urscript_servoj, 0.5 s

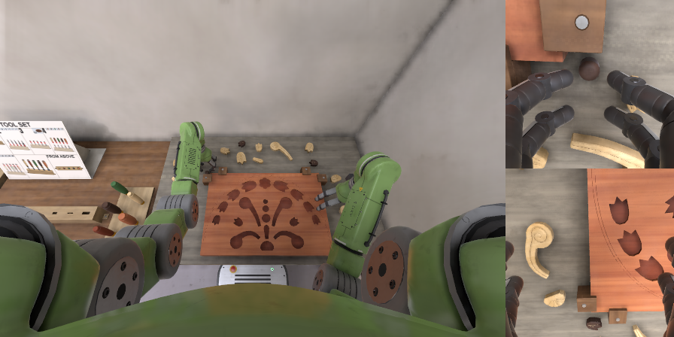R joints 25 -41 63 92 117 151 2, 334 -315 167, 0 0 -100, 0 100 0, 126, tips 18 -74 147, 18 74 147, -18 74 147, -18 -74 147. L joints 3 21 9 62 143 113 51, 566 226 38, 0 0 -100, -2 100 0, 28, tips 18 22 147, 18 -22 146, -18 -22 146, -18 22 146. Torso joints 830. Base. Head 0 60. Camera 100 0 839, 49 0 -87, 0 -100 0
servoj([0.4377, -0.7222, 1.1041, 1.6095, 2.0417, 2.6439, 0.0327]) # right
rq_move(0) # right
set_thumb([0.018, -0.074, 0.147]) # right
set_index([0.018, 0.074, 0.147]) # right
set_middle([-0.018, 0.074, 0.147]) # right
set_ring([-0.018, -0.074, 0.147]) # right
servoj([0.0582, 0.3708, 0.1635, 1.0794, 2.4963, 1.9660, 0.8850]) # left
rq_move(198) # left
set_thumb([0.018, 0.022, 0.147]) # left
set_index([0.018, -0.022, 0.146]) # left
set_middle([-0.018, -0.022, 0.146]) # left
set_ring([-0.018, 0.022, 0.146]) # left
set_torso([0.830])
set_base([0.000, 0.000, 0.0000])
set_head([-0.0006, 1.0520])

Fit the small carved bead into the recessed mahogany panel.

servoj([0.0624, 0.3951, 0.1203, 1.0407, 2.5345, 1.8894, 1.0160]) # left
rq_move(197) # left
set_thumb([0.018, 0.023, 0.146]) # left
set_ring([-0.018, 0.022, 0.147]) # left
